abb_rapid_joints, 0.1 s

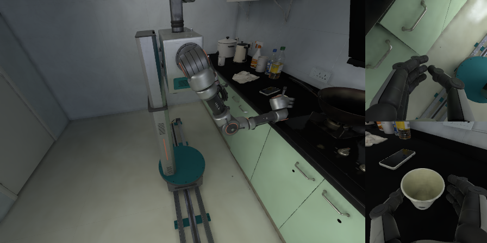R joints 23 6 -5 73 -123 46 -154, 730 -104 845, 70 58 -41, 68 -73 13, 89, tips 0 -54 145, 23 53 147, 0 53 147, -23 53 147. L joints -10 13 2 117 -148 83 -142, 438 191 745, 37 -34 -87, -82 -56 -13, 0, tips 0 12 145, 23 -5 147, 0 -5 147, -23 -5 147. Torso joints 705. Base. Camera -85 -890 1422, 11 78 -61, 98 -18 -6
T_ROB_R: MoveAbsJ [22.6,5.8,-5.0,73.1,-123.4,46.2,-153.5], vmax, fine, tool0;
T_ROB_R: g_MoveTo 89.0;
T_ROB_R: Set_thumb [0.0,-54.1,145.5];
T_ROB_R: Set_index [23.0,52.6,146.7];
T_ROB_R: Set_middle [0.0,52.6,146.7];
T_ROB_R: Set_ring [-23.0,52.6,146.7];
T_ROB_L: MoveAbsJ [-10.1,13.1,2.4,117.4,-147.9,83.0,-141.6], vmax, fine, tool0;
T_ROB_L: g_MoveTo 0.0;
T_ROB_L: Set_thumb [0.0,12.4,145.3];
T_ROB_L: Set_index [23.0,-4.5,147.0];
T_ROB_L: Set_middle [0.0,-4.6,147.1];
T_ROB_L: Set_ring [-23.0,-4.5,147.0];
Set_torso [704.9];
Set_base [0.0,0.0,0.0];

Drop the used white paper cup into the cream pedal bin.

T_ROB_R: g_MoveTo 68.8;
T_ROB_R: Set_thumb [0.0,-43.1,145.5];
T_ROB_R: Set_index [23.0,40.6,146.7];
T_ROB_R: Set_middle [0.0,40.6,146.7];
T_ROB_R: Set_ring [-23.0,40.6,146.7];
T_ROB_L: g_MoveTo 0.1;
T_ROB_L: Set_thumb [0.0,6.4,145.3];
T_ROB_L: Set_index [23.0,-4.8,147.0];
T_ROB_L: Set_middle [0.0,-4.8,147.0];
T_ROB_L: Set_ring [-23.0,-4.8,147.0];
